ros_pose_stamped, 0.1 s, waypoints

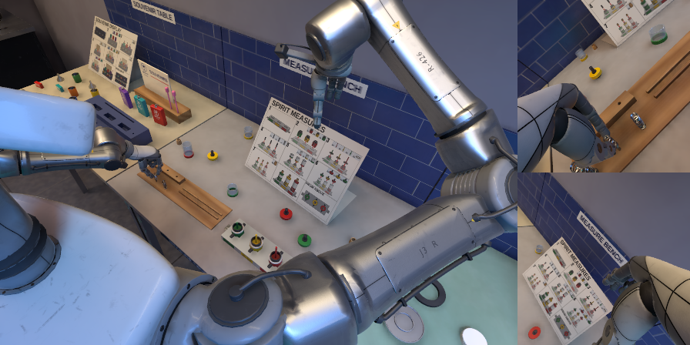R 600 -205 500, 0 0 -100, 100 0 0, 104, tips 9 -10 133, 25 112 135, 7 113 135, -11 113 131. L 617 376 49, 0 0 -100, -87 49 0, 1, tips 16 -37 135, 17 -62 136, 7 -47 77, -11 -44 68. Base. Camera -2 -281 892, 65 24 -72, 36 -93 1
right_pose: {position: {x: 0.6004, y: -0.2049, z: 0.4999}, orientation: {x: -0.707, y: -0.707, z: 0.001, w: 0.001}}
right_gripper: {position: 0.1037}
right_thumb: {thumb_x: 0.0088, thumb_y: -0.0099, thumb_z: 0.1331}
right_index: {index_x: 0.0249, index_y: 0.1123, index_z: 0.1349}
right_middle: {middle_x: 0.0065, middle_y: 0.1127, middle_z: 0.1353}
right_ring: {ring_x: -0.0114, ring_y: 0.1131, ring_z: 0.1313}
left_pose: {position: {x: 0.6169, y: 0.3756, z: 0.0492}, orientation: {x: -0.504, y: 0.864, z: -0.002, w: 0.000}}
left_gripper: {position: 0.0014}
left_thumb: {thumb_x: 0.0163, thumb_y: -0.0374, thumb_z: 0.1346}
left_index: {index_x: 0.0170, index_y: -0.0625, index_z: 0.1356}
left_middle: {middle_x: 0.0072, middle_y: -0.0474, middle_z: 0.0767}
left_ring: {ring_x: -0.0109, ring_y: -0.0439, ring_z: 0.0679}
base: {forward: 0.0000, left: 0.0000, turn_left: 0.000}

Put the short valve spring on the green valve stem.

right_pose: {position: {x: 0.6002, y: -0.2052, z: 0.4999}, orientation: {x: -0.707, y: -0.707, z: 0.001, w: 0.000}}
left_pose: {position: {x: 0.6161, y: 0.3755, z: 0.0601}, orientation: {x: -0.504, y: 0.864, z: -0.002, w: -0.001}}
left_gripper: {position: 0.0002}
left_thumb: {thumb_x: 0.0162, thumb_y: -0.0415, thumb_z: 0.1336}
left_index: {index_x: 0.0171, index_y: -0.0587, index_z: 0.1345}
left_middle: {middle_x: 0.0071, middle_y: -0.0472, middle_z: 0.0782}
left_ring: {ring_x: -0.0109, ring_y: -0.0439, ring_z: 0.0678}
base: {forward: 0.0005, left: 0.0003, turn_left: 0.001}
